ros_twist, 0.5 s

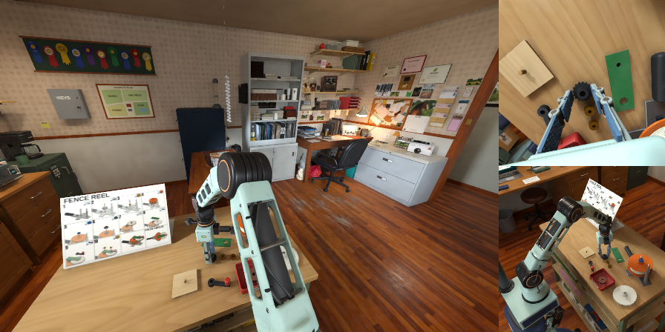R 559 44 33, 0 0 -100, 91 -42 0, 43. Camera 5 98 683, 84 -37 -39, -40 -92 0

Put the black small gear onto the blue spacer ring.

twist: {linear: {x: 0.002, y: -0.002, z: 0.000}, angular: {x: 0.00, y: 0.00, z: 0.00}}
gripper: {position: 0.039}
